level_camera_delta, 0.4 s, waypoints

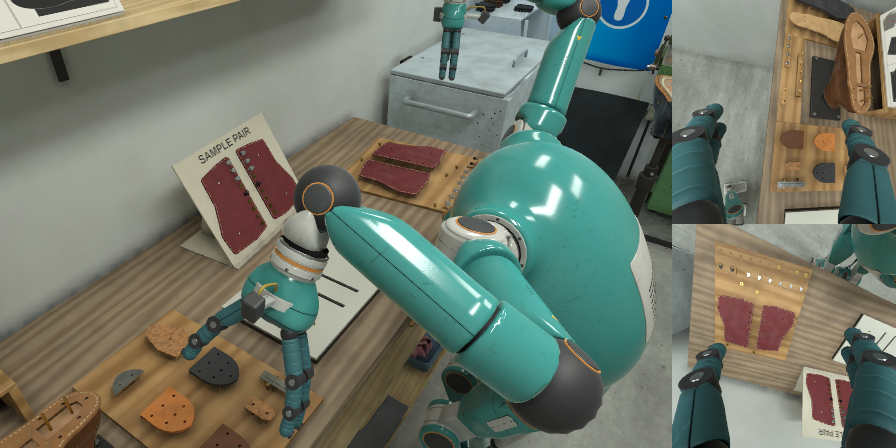R 277 407 1250, -1 100 -2, -16 -2 -99, 126, tips 0 -75 146, 12 74 147, -12 74 147. L -108 482 358, -42 82 -39, -84 -19 51, 126, tips 0 75 145, 12 -74 147, -12 -74 147. Base. Camera 1611, 0 58 81, 100 0 0

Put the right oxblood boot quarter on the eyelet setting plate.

R476528532500448502500 L500500500 B500500500
